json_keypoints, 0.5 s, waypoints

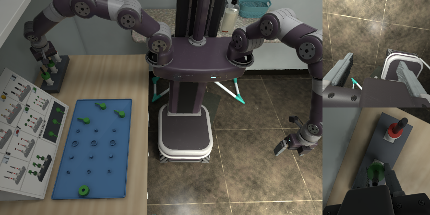R 31 -746 893, -22 -16 -96, -60 80 0, 34. L 450 371 777, 0 0 -100, 0 -100 0, 94. Base. Camera 839 -182 1633, -59 0 -81, -1 100 1
{"right": {"points": [57.7, -726.6, 1008.2, 47.0, -767.6, 892.7, 14.8, -724.5, 892.9]}, "left": {"points": [450.7, 371.2, 897.4, 450.5, 314.3, 777.4, 450.5, 428.3, 777.4]}, "base": [0.0, 0.0, 0.000]}

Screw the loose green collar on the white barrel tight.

{"right": {"points": [57.7, -727.6, 1007.4, 49.7, -772.7, 891.8, 12.3, -719.8, 892.0]}, "left": {"points": [450.7, 371.1, 897.5, 450.4, 314.3, 777.4, 450.4, 428.3, 777.6]}, "base": [0.0, -0.2, 0.001]}
